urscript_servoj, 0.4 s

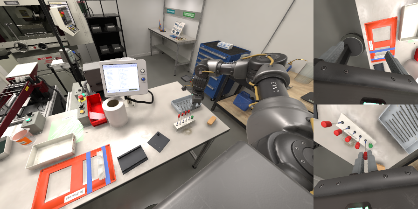R joints 99 64 -116 87 -71 5 -117, 480 -547 173, 0 0 -100, 75 -66 0, 11. L joints 139 55 -135 123 -74 20 -150, 421 402 348, 1 -1 -100, 87 -50 1, 110. Torso joints 929. Base. Camera 121 -43 730, 62 -37 -69, -51 -86 0
servoj([1.7201, 1.1238, -2.0306, 1.5121, -1.2478, 0.0817, -2.0378]) # right
rq_move(230) # right
servoj([2.4280, 0.9646, -2.3538, 2.1468, -1.2875, 0.3561, -2.6136]) # left
rq_move(0) # left
set_torso([0.929])
set_base([0.000, 0.000, 0.0000])

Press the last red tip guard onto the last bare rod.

servoj([1.7092, 1.1162, -2.0304, 1.5053, -1.2375, 0.0806, -2.0356]) # right
rq_move(255) # right
